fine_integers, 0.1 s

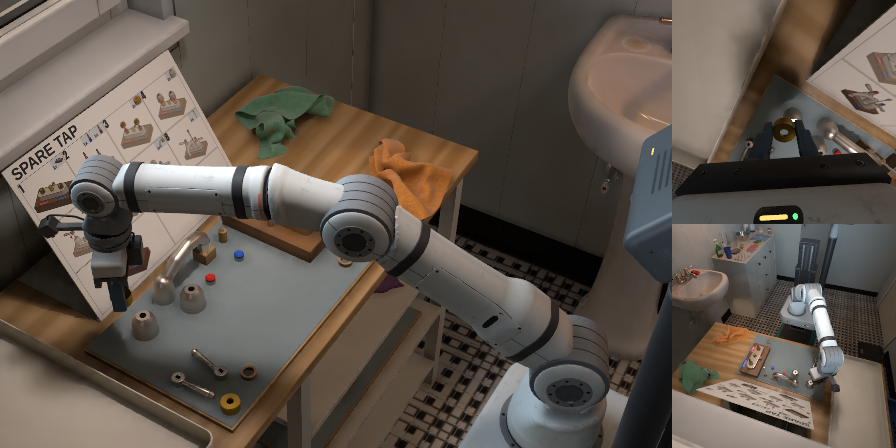R 703 272 120, 0 1 -100, 61 -79 0, 31. Base. Camera -123 968 1215, 39 -63 -67, -84 -54 1
70295,27188,12011,-29714,-10077,-94,3105,0,0,0

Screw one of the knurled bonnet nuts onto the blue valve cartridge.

70355,23575,16680,-29546,-10598,46,1948,26,0,0
